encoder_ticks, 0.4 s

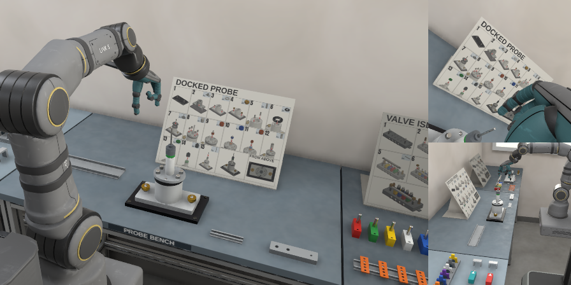R joints 7 -14 12 107 -15 53 31, 446 14 1174, 1 0 -100, 94 -35 1, 40, tips 13 3 105, 13 76 106, 6 36 62. Torso joints 563. Base. Camera -407 -352 1592, 86 19 -48, 26 -96 9
2132,1888,2189,3269,1875,2651,2406,40,13,3,105,13,76,106,6,36,62,563,0,0,2048

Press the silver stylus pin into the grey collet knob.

done
